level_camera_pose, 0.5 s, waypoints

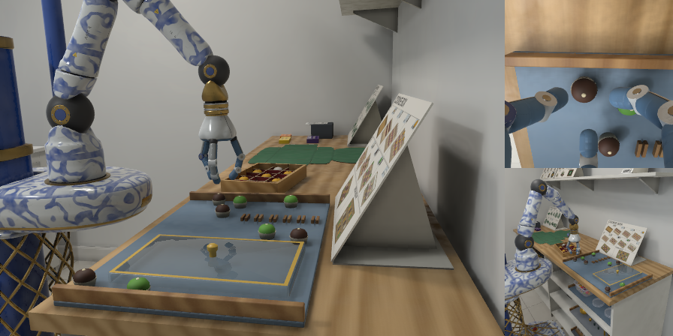R -88 225 1078, 1 100 0, 75 0 -66, 43, tips 0 -30 147, 26 15 147, -26 15 147. Base. Camera 307, -1 19 98, 100 4 0
R478556520501600500575500434043t500500500i500500500m500500500 B500500500

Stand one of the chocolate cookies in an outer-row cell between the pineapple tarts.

R477569519500600500573500432043
